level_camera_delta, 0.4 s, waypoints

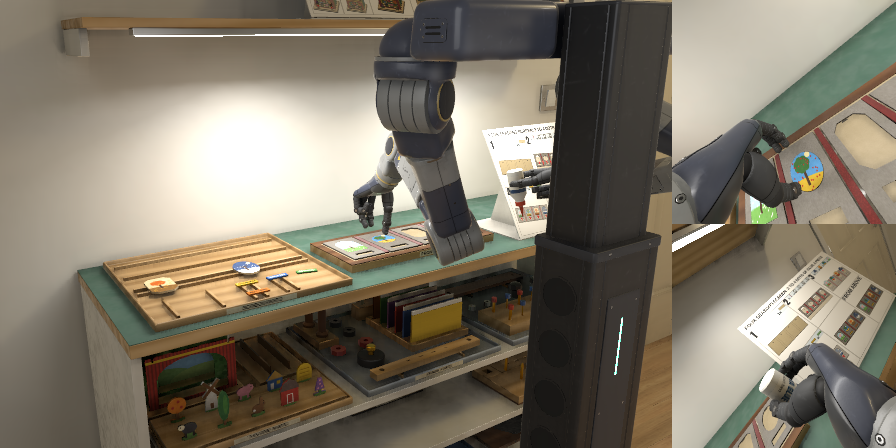R 440 336 1526, -88 22 43, 44 0 90, 33, tips 15 22 124, 23 70 125, 6 70 125, -10 42 57, -22 41 53. L 95 437 1502, -1 100 0, 55 1 -84, 53, tips 15 -13 125, 24 -81 126, 6 -81 125, -10 -40 66, -21 -39 60. Base. Camera 1337, 0 28 96, 100 1 0

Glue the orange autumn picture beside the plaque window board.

R464501503501494502485t501507499i499495500m500496499r500500500l500500500 L369488426500502499532t500516500i500484500m500483500r500500500l500500500 B500500500
